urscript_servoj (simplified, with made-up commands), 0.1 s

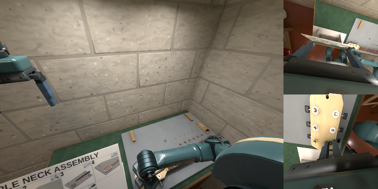R joints 31 37 -76 127 -141 95 -31, 250 -102 66, 1 2 -100, -93 -37 -1, 13. L joints 123 42 -92 99 118 -106 60, 414 184 488, 0 0 -100, 0 -100 0, 110. Torso joints 483. Base. Head -22 32. Camera 112 -34 649, 79 -32 -53, -37 -93 0
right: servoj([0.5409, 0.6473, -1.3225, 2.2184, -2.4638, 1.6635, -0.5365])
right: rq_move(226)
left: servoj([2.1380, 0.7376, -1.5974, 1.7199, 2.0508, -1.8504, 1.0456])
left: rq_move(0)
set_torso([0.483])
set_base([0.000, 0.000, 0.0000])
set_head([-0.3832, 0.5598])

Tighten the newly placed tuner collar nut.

right: servoj([0.4880, 0.6324, -1.2629, 2.2177, -2.4841, 1.6943, -0.3121])
right: rq_move(255)
left: servoj([2.1381, 0.7380, -1.5975, 1.7208, 2.0505, -1.8500, 1.0459])
set_base([0.000, 0.000, 0.0001])
